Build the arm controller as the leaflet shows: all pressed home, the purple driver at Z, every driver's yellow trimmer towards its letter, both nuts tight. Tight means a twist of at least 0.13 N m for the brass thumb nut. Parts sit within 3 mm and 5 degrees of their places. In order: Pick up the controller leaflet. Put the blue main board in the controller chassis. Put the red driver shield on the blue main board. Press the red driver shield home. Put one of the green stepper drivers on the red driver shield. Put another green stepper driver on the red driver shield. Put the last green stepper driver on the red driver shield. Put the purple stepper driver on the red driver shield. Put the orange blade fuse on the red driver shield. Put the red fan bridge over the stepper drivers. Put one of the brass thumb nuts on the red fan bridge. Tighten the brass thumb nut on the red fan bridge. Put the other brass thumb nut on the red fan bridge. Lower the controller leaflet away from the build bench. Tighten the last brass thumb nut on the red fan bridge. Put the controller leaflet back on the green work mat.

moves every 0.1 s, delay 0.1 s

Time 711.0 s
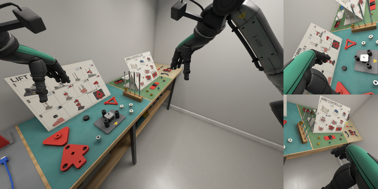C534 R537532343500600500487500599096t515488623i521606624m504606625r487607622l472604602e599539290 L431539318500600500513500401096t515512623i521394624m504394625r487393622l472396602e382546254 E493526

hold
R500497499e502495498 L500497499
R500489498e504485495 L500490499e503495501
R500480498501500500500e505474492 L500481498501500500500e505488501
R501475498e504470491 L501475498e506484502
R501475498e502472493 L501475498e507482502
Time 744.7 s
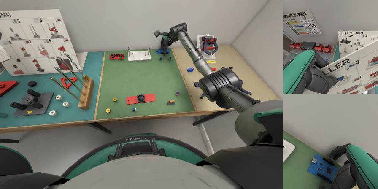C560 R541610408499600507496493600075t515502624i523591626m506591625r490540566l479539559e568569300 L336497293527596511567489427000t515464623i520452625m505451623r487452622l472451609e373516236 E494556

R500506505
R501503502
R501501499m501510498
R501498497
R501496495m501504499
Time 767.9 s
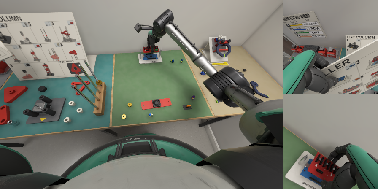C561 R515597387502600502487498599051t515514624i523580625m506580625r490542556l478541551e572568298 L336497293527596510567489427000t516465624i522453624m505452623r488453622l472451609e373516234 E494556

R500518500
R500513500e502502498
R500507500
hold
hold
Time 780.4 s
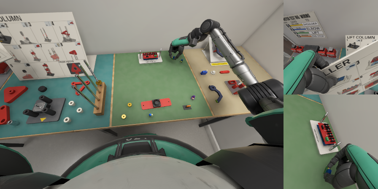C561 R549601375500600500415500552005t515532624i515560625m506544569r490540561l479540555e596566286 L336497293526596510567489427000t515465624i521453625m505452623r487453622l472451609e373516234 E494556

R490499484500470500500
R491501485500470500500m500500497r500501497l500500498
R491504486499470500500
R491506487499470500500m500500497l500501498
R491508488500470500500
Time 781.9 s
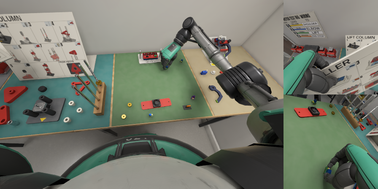C561 R539608360500600500417500444006t515532624i516560625m507545563r490543556l478542550e580562298 L336497293527596510567489427000t515465624i521453625m505452623r487453622l472451609e373516234 E494556

R501500500
R501502500
R500503500
R500504500
R500504500
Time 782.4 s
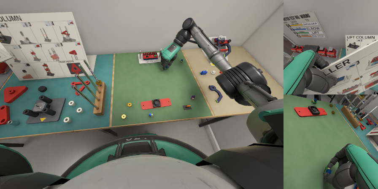C561 R539609360500600500417500444006t515532624i516560625m507545563r490543556l478542550e580563298 L336497293527596510567489427000t515465624i521453625m505452623r487453622l472451609e373516234 E494556

R500504500
R500503500
hold
hold
hold
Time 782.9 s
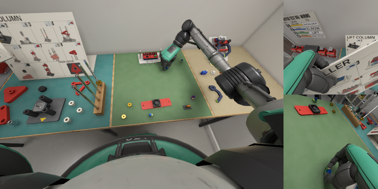C561 R539610360500600500417500444006t515532624i516560625m507545563r490543556l478542550e579563298 L336497293527596510567489427000t515465624i521453625m505452623r487453622l472451609e373516234 E494556

hold
hold
R500501499
hold
R500500500
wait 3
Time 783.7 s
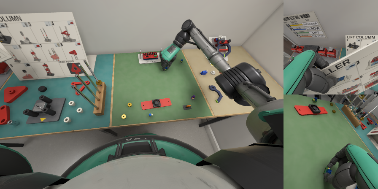C561 R539610360500600500417500444006t515532624i516560625m507545563r490543556l478542550e579563298 L336497293527596510567489427000t515465624i521453625m505452623r487453622l472451609e373516234 E494556

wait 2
Rt501509498i501492498
Rt501503499i501497499
Rt500499500i500501500
Rt500499500i500501500 Lt502478492r501502499
Rt500498500i500502500
Rt500498500i500502500
Rt500495500i500505500m500500501r500499501l500500501
Rt500493500i499507500m500498504r500498504l500498504
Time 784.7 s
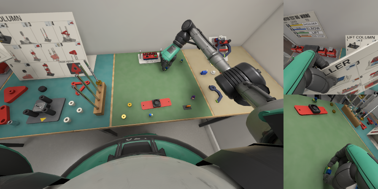C561 R539611360500600500417500444012t515528624i516564626m507545563r490543556l478542551e579563298 L336497293527596510567489427000t515465624i521453625m505452623r488453622l472451609e373516234 E494556

Rt500495500m500497505r500499503l501497504
Rm500498508r500499506l500499504
Rm500500506l501500502
Ri500501500m500500502l500500502
Rm500500502r500500502
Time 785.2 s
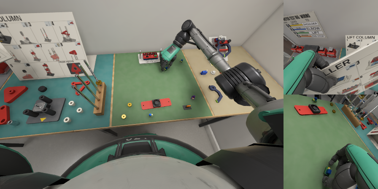C561 R539611360500600500417500444019t515523624i515571626m507542572r490541563l478539557e579563298 L336497293527596510567489427000t515465624i521453625m505452623r488453622l472451609e373516234 E494556

Rm500500502r500500502l500500502
R501498500r500500502
R501490499m499501501l501500502
R500480499500501500500r500499501 Lr500501500
R500467499500507500500m500501501
R501455499500514500500l500500501
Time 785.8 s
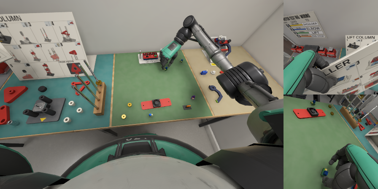C561 R539602360500600500415500448019t515523624i515571626m506543574r490540566l479539559e582562298 L336497293527596510567489427000t515465624i521453625m505452623r488452622l472451609e373516234 E494556

R502452499500522500500
R502455500500529500500
R501472500500532501500
R500490500499532501500
R500500500499532500500
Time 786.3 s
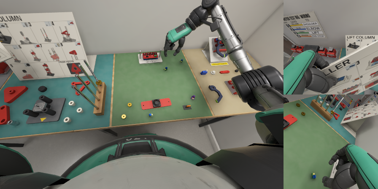C561 R539584360500600500400500497020t515523624i515571626m507543574r490540566l479539560e592562292 L336497293527596510567489427000t515465624i521453625m505452623r487452622l472451609e373516234 E494556

R500501500500532500500
R500500500500532501500
R500500500500532501500e517502483
R500500500500532500500
R500499499500532500500
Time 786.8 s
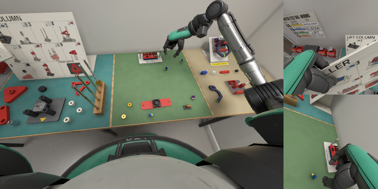C561 R539584361500600500416500555020t515523624i515571626m507543574r490540566l479539560e601565283 L336497293527596510567489427000t515465624i521453625m505452623r487452622l472451609e373516234 E494556

R500499500500533500500
R500500500500533500500
R500500500500532500500
R500500499500532500500
R500500499500532500500
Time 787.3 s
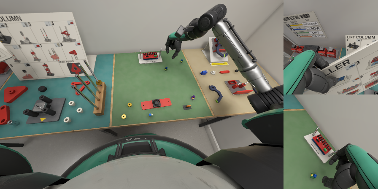C561 R539584361500600500463500593020t515523624i515571626m507543574r490540566l479539560e602567280 L336497293526596510567489427000t515465624i521453625m505452623r487452622l472451609e373516234 E494556

R500500500500532500500
R500500500500532500500
R500500499500533499500
R500500499500533499500
R500499500500532500500
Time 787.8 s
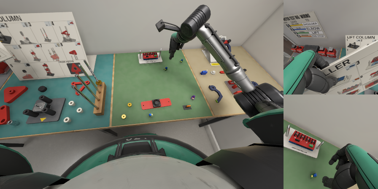C561 R539584361499600501524499597020t515523624i515571626m507543574r490540566l479539560e593570285 L336497293526596510567489427000t515465624i521453625m505452623r487452622l472451609e373516234 E494556

R500501500499532500500
R500505500499532499500
R500527500499532499500
R501549500499530499500
R501546499499522499500e485512497
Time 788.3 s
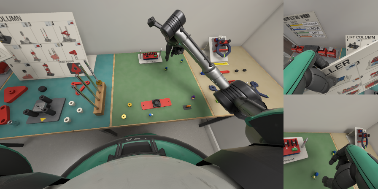C561 R540595361500600501574500567020t515523624i515571626m507543574r490540566l479539560e580576289 L336498293526596510567489427000t515465624i521453625m505452623r487452622l472451609e373516234 E494556

R500528499500514500500e495502501
R500511500500507500500
R501503499
Li498517491m500503498r501502499
hold
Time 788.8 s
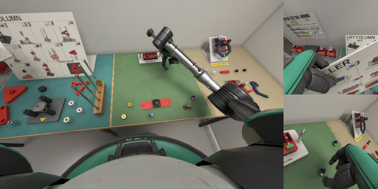C561 R540603360500600500582500557020t515523624i515571626m507543574r490540566l479539560e579577289 L336497293527596510567489427000t515465624i521453625m505452623r488452622l472451609e373516234 E494556

R500500500
R500506501
R500512501500499500500
R500515500
R500516499
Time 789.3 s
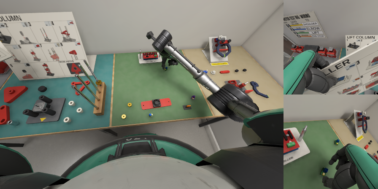C561 R539607361500600500582500558020t515523624i515571626m507543574r490540566l479539560e578578288 L336497293527596510567489427000t515465624i521453625m505452623r488452622l472451609e373516234 E494556

R500513499
R500508500
hold
R500501500
hold
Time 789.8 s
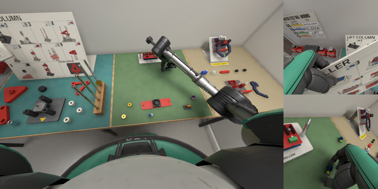C561 R539611361500600500582500558020t515523624i515571626m507543574r490540566l479539560e578579287 L336497293527596510567489427000t515465624i521453625m505452623r488452622l472451609e373516234 E494556

hold
R501499499t500502500i500497500
Rt500505500i500494500
Rt500505500i500494500
R500499500t500504500i500494500
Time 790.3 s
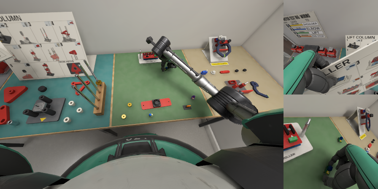C561 R539611361500600500582500558013t515527624i515566626m507543574r490540566l479539560e578579287 L336497293527596510567489427000t515465624i521453625m505452623r488452622l472451609e373516234 E494556

Rt500504500i500494500
Rt500504500i501494500
R501496499t500504500i501493500
R501491499t500503499i501495498
R501483500t501507498i501492497m500500498r500501498l500500498
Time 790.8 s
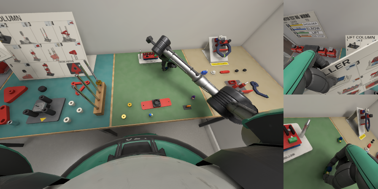C561 R539609360500600500582500558007t515529625i516560626m507544574r490540566l479539560e578579287 L336497293527596510567489427000t515465624i521453625m505452623r488452622l472451609e373516234 E494556

R500473502t501512496i501490496m500500497r500500497e504487510
R500457503500496501500m500500497r500500497l501500497e520462522
R499447503500491500500t501512497i502489497m500500497r500500497e529445526
R490452509500484500500m500500497r500500497l501501498e515455521
R477463518499477500500t501511497m500500497r500500497l501500498e497473516
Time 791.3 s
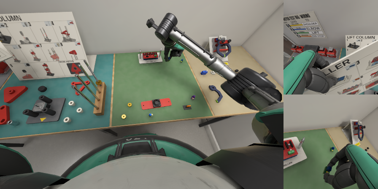C561 R537588363500600501573499568006t515531624i516560626m507544570r490540561l479540556e586561297 L336497293526596510567489427000t515465624i521453625m505452623r488452622l472451609e373516234 E494556

R465478528499472500500m500500497r500500497l500500498e485484515
R459490534500469501500e481488514
R460500534500467501500m500500497r500501497l500500498
R463508531501467501500
R464515529501467501500m500500497l500501498
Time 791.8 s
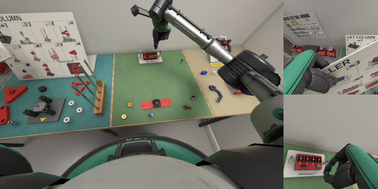C561 R517583379500600499524501597006t515531624i516559626m507544566r490541557l479540553e576555303 L336498293527596510567489427000t515465624i521453625m505452623r488452622l472451609e373516234 E494556

R466518528501468501500
R475514521501476501500m500501498r499501499
R486509512502486501500
R494504505502494501500r500502499l500501499
hold
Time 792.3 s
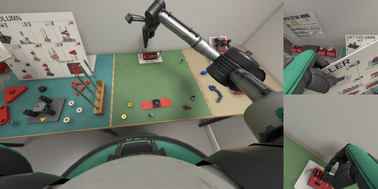C561 R506589389500600500488500599006t515531624i516559626m507545563r490542556l478541551e569555305 L336498293527596510567489427000t515465624i521453625m505452623r488452622l472451609e373516234 E494556

hold
hold
R501508499504500501500
R502515499507501502500
R503520499506501501500
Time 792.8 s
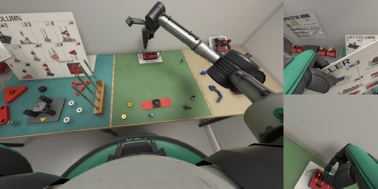C561 R506593389498600505488495599006t515531624i516559626m507545563r490543556l478542551e572557304 L336498293527596510567489427000t515465624i521453625m505452623r488452622l472451609e373516234 E494556

R502520499
R501516499
R500509499
R500503500
Rt502511497r499500500
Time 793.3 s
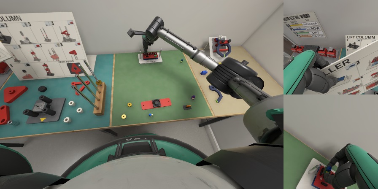C561 R506600389498600508488492599006t515531624i516559626m507545563r490543556l478542551e572561302 L336497293527596510567489427000t515465624i521453625m505452623r488452622l472451609e373516234 E494556

hold
hold
R500500499
R500501499501500501500
R500502499
